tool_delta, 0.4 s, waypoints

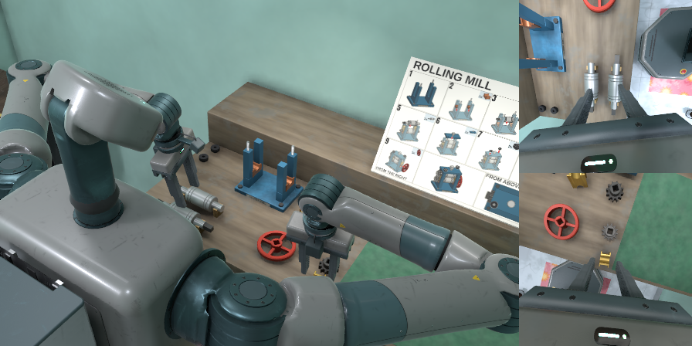R 140 929 786, 7 98 16, 91 0 -41, 51. L -169 915 1027, 14 98 11, -38 16 -91, 61. Base. Camera 1008, 1 64 77, 100 -1 0

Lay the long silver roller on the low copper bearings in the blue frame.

R500500500500500500500 L487527507496499520500 B500500500
